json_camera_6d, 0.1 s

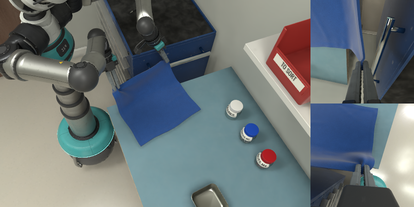R -168 -72 1154, 23 77 60, -80 50 -34, 6. L 48 -200 1227, 37 43 82, -55 -61 57, 3. Camera 1962, 2 -51 -86
{"right": {"position": [-0.168, -0.072, 1.154], "rotation": [0.560, 0.399, -0.726, -0.797, 0.498, -0.342], "gripper": 0.006}, "left": {"position": [0.048, -0.200, 1.227], "rotation": [-0.747, 0.665, -0.006, -0.550, -0.613, 0.568], "gripper": 0.003}}

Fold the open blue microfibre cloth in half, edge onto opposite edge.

{"right": {"position": [-0.140, -0.034, 1.135], "rotation": [0.603, 0.441, -0.665, -0.774, 0.523, -0.355], "gripper": 0.005}, "left": {"position": [0.076, -0.165, 1.207], "rotation": [-0.754, 0.656, 0.031, -0.533, -0.639, 0.554], "gripper": 0.006}}
